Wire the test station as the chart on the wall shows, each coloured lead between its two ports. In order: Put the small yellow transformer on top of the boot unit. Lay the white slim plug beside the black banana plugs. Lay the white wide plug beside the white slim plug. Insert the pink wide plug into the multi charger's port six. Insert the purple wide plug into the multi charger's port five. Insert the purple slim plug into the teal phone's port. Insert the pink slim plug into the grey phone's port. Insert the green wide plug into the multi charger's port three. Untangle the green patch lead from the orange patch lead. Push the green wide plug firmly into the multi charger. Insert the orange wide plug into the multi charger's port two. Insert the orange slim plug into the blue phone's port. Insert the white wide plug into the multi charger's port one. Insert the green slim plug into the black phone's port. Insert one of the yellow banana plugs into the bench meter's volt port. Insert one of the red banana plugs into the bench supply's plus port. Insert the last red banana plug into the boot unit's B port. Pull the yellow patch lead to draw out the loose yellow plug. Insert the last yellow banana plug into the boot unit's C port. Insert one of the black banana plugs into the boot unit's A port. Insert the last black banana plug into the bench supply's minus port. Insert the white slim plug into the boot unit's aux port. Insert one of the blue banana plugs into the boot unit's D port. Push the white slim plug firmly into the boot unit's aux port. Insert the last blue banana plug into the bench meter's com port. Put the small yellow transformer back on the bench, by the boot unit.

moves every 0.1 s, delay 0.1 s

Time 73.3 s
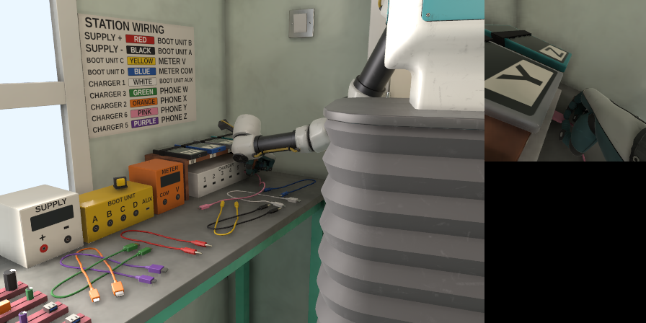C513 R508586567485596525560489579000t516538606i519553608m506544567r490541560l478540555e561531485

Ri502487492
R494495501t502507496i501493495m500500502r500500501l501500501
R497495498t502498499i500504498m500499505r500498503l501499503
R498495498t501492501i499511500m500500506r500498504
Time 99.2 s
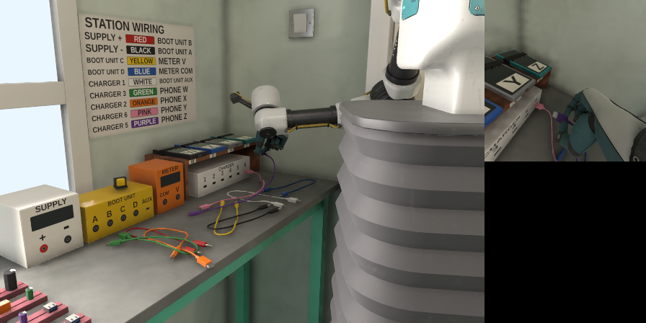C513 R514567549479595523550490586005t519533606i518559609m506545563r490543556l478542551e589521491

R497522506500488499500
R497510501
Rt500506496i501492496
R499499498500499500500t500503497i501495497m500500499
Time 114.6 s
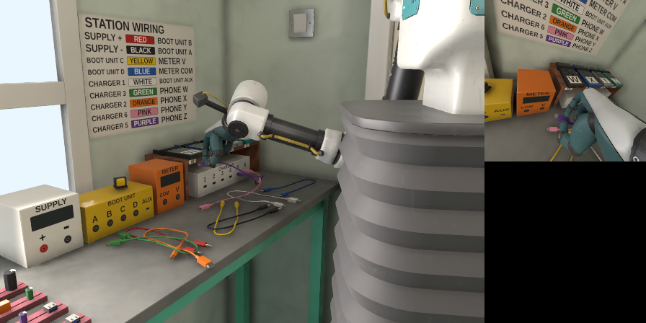C513 R478558495470595502473489596002t518534606i518557608m507545564r490543557l478541552e573541449

R514457515500521499500i501492496r500500499l500500499
R510468511500517499500
R506478508500512500500t500509496i501491496
R502489504
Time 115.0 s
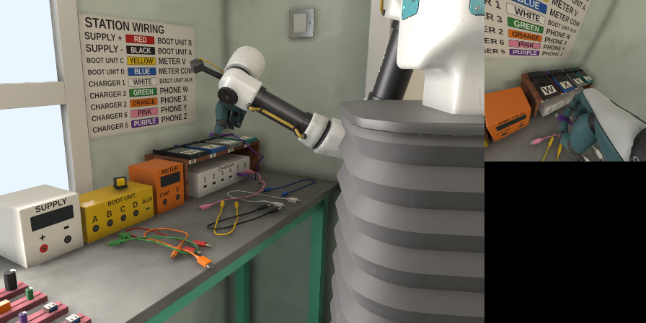C513 R483542501472595510500489599002t519534606i518557608m507545563r490543556l478542551e564539454

Rt500506497i501493497
R500498499500501499500t501504498i501496498
Rm500500501l501500501
Rr500500501
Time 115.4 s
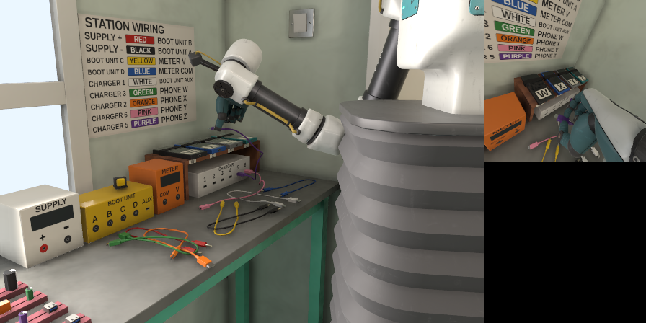C513 R484539503472595511505490599002t518534606i518557608m507545563r490543556l478542551e562538455

Rt500504498
B501498496
B502492484
B503484466
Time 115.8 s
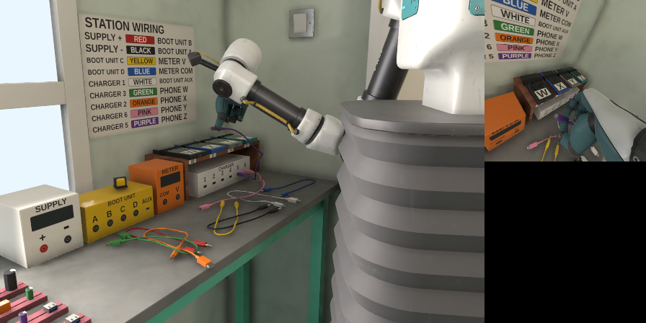C513 R484539503473596512506490599002t518534606i519557608m507545564r490543557l478542552e562538455

B505476451
B506469439
B507466433
B507466433
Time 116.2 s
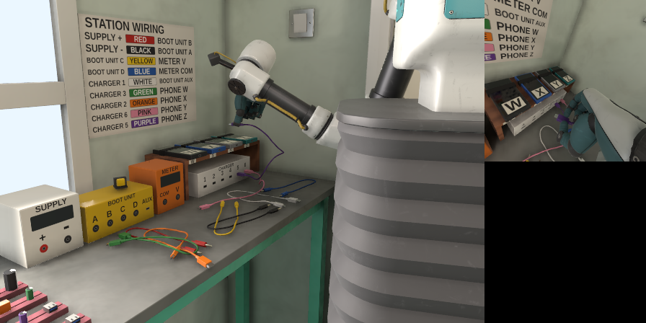C513 R499539523475596515519489598002t518534606i519557608m507545564r490543557l478542552e570538466

B506469438
B505475448
R500496495501500500500 B504482461
B502490479
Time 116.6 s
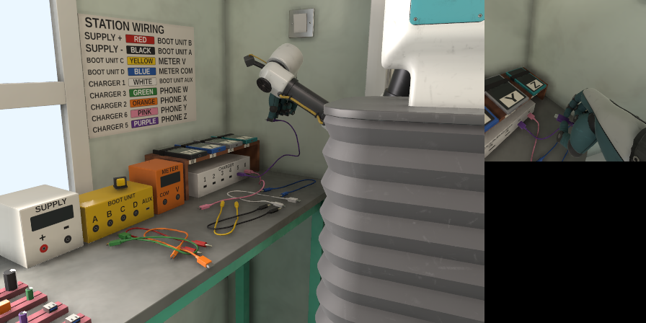C513 R524540549478596519536490593002t518534606i519557608m507545564r490543557l478542552e583538478

hold
hold
hold
hold
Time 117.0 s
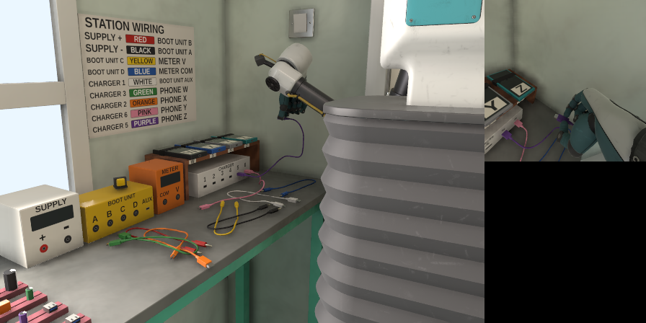C513 R530539552479596520540489591002t518534606i519557608m507545564r490543557l478542552e585538480

R501500501
hold
hold
hold
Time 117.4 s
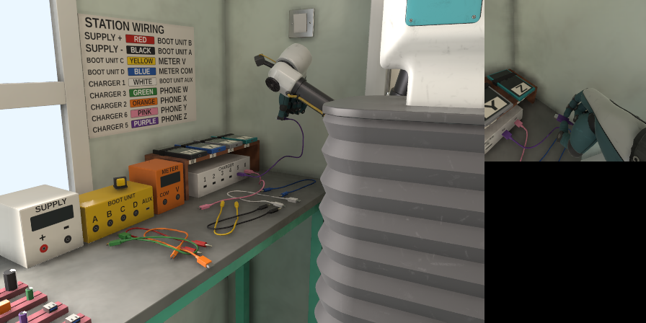C513 R530539553479596520540489591002t518534606i519557608m507545564r490543557l478542552e586538481

R500499499
R501503503500501500500
R502510508500503500500
R503520515500505500500
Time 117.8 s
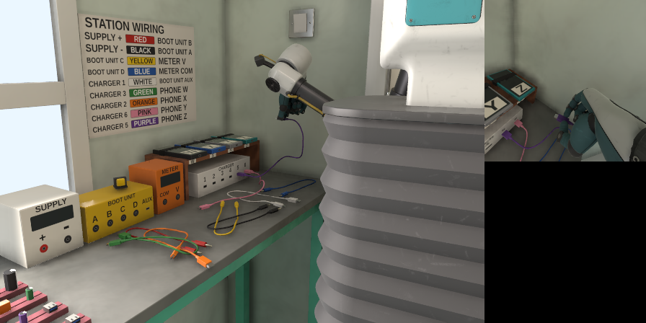C513 R530540553479596520540489591002t518534606i519557608m507545564r490543557l478542552e586538481

R502530522500506500500
R500536527500505500500
R498537529500502500500t501504498i501495498
R494532529500496500500t501505497i501494497
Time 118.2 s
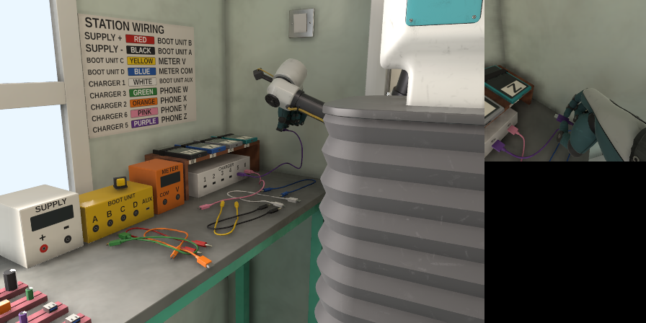C513 R530551561480596521546490588002t518534606i519557608m507545564r490543557l478542552e589537485

R492524525501491500500t501506497r500500499
R491513518501490500500t501507496i501493496m500500499l500500499
R492505510501491500500t501508496i501492496
R494500504t501509495i502491495
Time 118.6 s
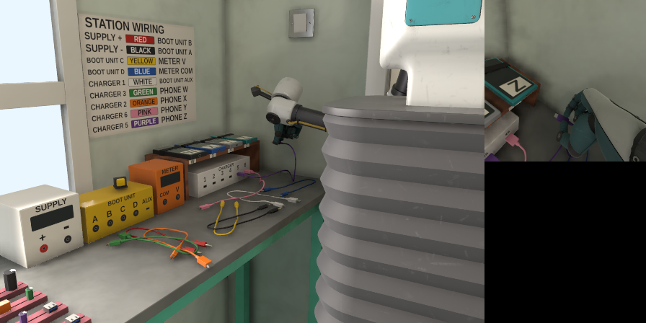C513 R528562571479596520539490592002t519534606i519557608m507545564r490543557l478542551e590536490

Rt500506497i501494497
R499498499t500504498i500496498
Ri500496498m500500501l500500501
Rr500500501
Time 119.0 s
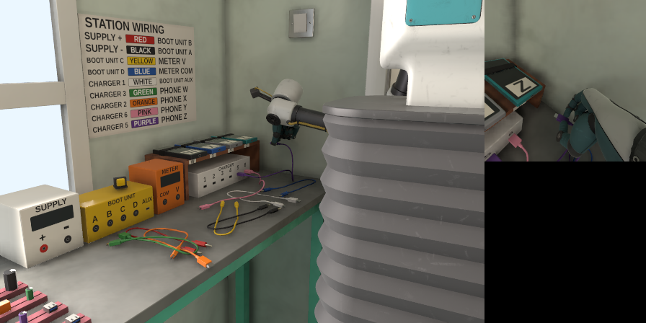C513 R526562573478596519535489593002t519534606i518557608m507545563r490543556l478542551e590535490

hold
hold
R496498501499501500500
R491498504498503500500
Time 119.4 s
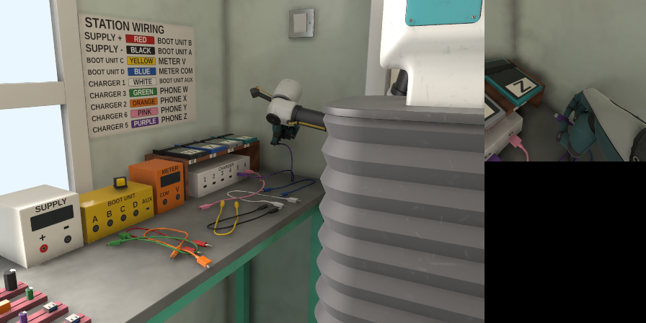C513 R526562573478596519535489593002t519534606i519557608m507545564r490543557l478542552e590535490

R483498510496507500500
R478498514495511499500
R476497514495512499500
R478497512496510499500
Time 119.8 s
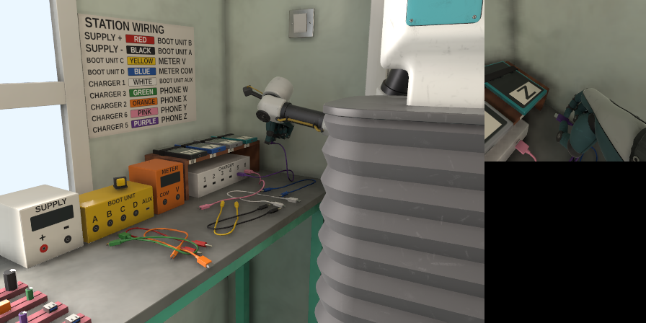C513 R521562576480596517542493590002t519534606i519557608m507545564r490543557l478542552e580533493

R484497509
R491498506
R496498502
Rl501499500
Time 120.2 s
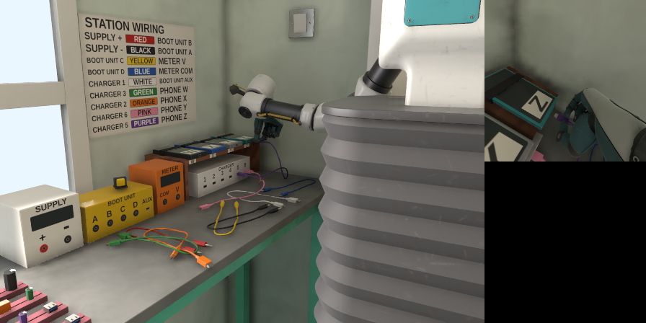C513 R514562580482597515550496586002t519534606i519557608m507545564r490543557l478542552e568528496

hold
hold
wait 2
R501498498
hold
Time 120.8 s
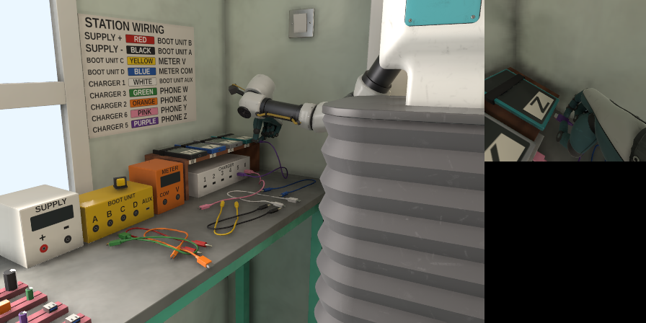C513 R513562580482597515550496587002t519534606i519557608m507545564r490543557l478541552e568528496

hold
hold
R499498500500501500500
R498498502
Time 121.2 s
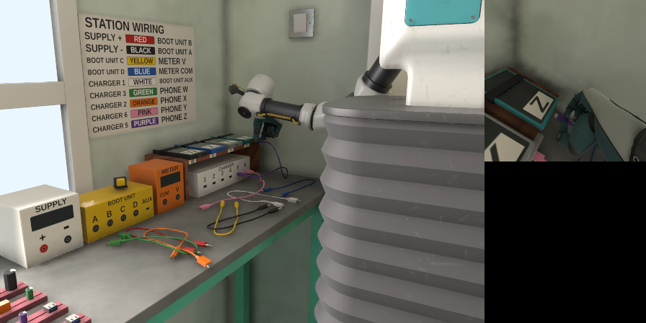C513 R513562580482597515550496587002t519534606i519557608m507545564r490543557l478541552e568528496

R496497502
R496497502
R496498501500502500500
R497498501500503500500
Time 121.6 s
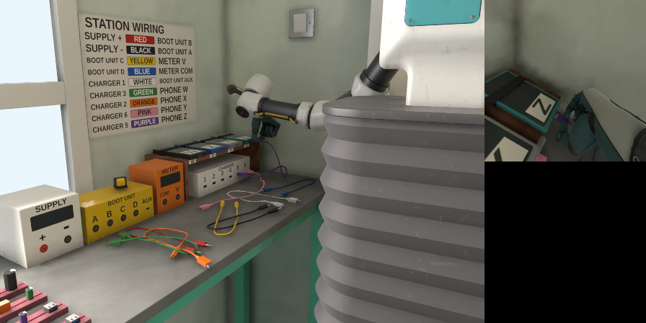C513 R512562581482597515551496586002t519534606i519557608m507545564r490543557l478541552e566527497

hold
Rt501505497i501495497l500501500
Rt501506497i501494497r500500499
Rt501507496i501493496m500500499l500501499
